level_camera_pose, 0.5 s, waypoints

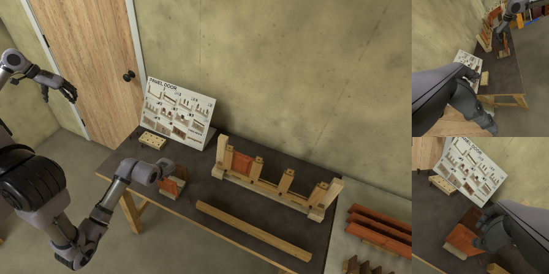R -157 973 643, 4 100 8, 42 -9 91, 23, tips 15 28 125, 22 66 125, 5 66 125, -11 40 66, -27 38 60. L -621 767 891, -1 100 0, -100 -1 -5, 96, tips 15 12 123, 26 -105 124, 5 -106 125, -16 -106 122, -40 -102 103. Base. Camera 1141, 2 74 67, 100 -2 0
R461743411504600508542491591023t500500500i500500500m500500500r500500500l500500500 L345692473499600500400499495096t500500500i500500500m500500500r500500500l500500500 B500500500

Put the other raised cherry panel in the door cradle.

R461749411504600508542491590023t500500499m500501500
